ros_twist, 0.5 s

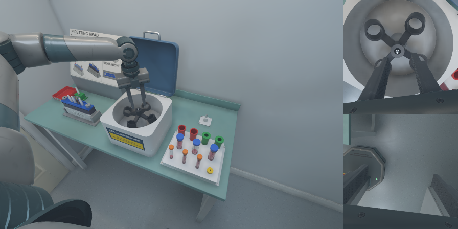R 417 -435 480, 0 0 -100, 0 -100 0, 128. L 580 369 214, 0 0 -100, 69 -72 1, 44. Base. Head 21 45. Camera 131 29 690, 66 25 -71, 35 -94 0

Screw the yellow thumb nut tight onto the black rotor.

right_twist: {linear: {x: 0.001, y: -0.001, z: -0.001}, angular: {x: 0.00, y: 0.00, z: 0.00}}
right_gripper: {position: 0.128}
left_twist: {linear: {x: -0.082, y: -0.285, z: 0.003}, angular: {x: 0.00, y: 0.00, z: 0.00}}
left_gripper: {position: 0.044}
cmd_vel: {linear: {x: 0.000, y: 0.000}, angular: {z: 0.000}}
head: {pan: 0.00, tilt: 0.00}
